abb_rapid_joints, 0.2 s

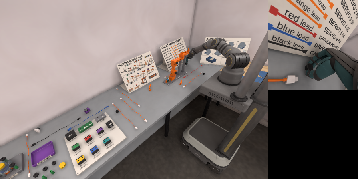R joints 41 78 24 54 115 -22 -130, 608 -311 12, 0 0 -100, 79 -61 0, 14, tips 12 24 104, 20 52 105, 6 50 105. Torso joints 584. Base. Camera -146 997 785, 66 -43 -62, -61 -78 -11
MoveAbsJ [41.4,77.8,24.2,53.8,115.2,-21.8,-130.4], vmax, fine, tool0;
g_MoveTo 14.3;
Set_thumb [11.9,24.1,104.2];
Set_index [20.0,51.8,105.5];
Set_middle [5.7,50.1,104.7];
Set_torso [584.3];
Set_base [0.0,0.0,0.0];

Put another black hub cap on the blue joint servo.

MoveAbsJ [41.6,76.8,24.5,54.7,115.3,-22.2,-130.5], vmax, fine, tool0;
g_MoveTo 0.5;
Set_thumb [14.0,37.5,100.9];
Set_index [18.9,44.4,103.3];
Set_middle [5.0,45.6,102.7];
Set_base [-0.1,-0.1,0.0];
